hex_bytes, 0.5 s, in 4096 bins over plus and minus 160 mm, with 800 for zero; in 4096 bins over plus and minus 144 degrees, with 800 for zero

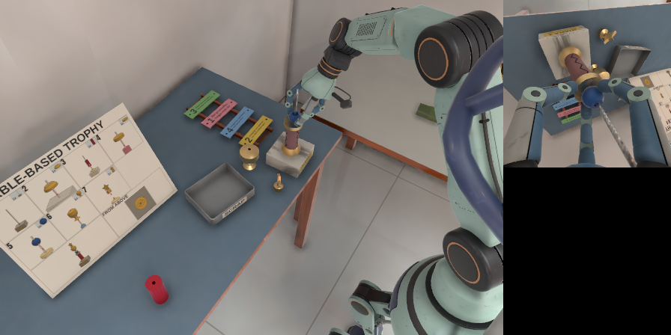R 130 790 786, -41 90 -15, -84 -44 -31, 34, tips 0 -24 146, 23 12 146, -23 12 146. Base. Camera 976, 0 79 61, 100 0 0

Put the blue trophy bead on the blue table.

8088836FB853803801E38800800800800800800800800800800800800
